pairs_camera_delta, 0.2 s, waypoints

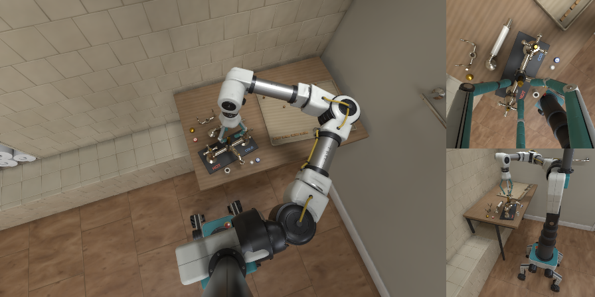R 27 -61 933, 1 36 93, 38 86 -33, 46, tips 0 -30 199, 26 15 199, -25 15 199. Base. Camera 1815, 0 -36 -93

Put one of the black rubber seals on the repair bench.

position x=-1 y=+7 z=+18 rotation rx=+0.1 ry=+0.0 rz=+0.1 grip=+1 thumb thumb_x=+0 thumb_y=+0 thumb_z=+0 index index_x=-1 index_y=+0 index_z=-1 middle middle_x=+0 middle_y=+0 middle_z=+0 | base forward=+0 left=+0 turn_left=+0.0
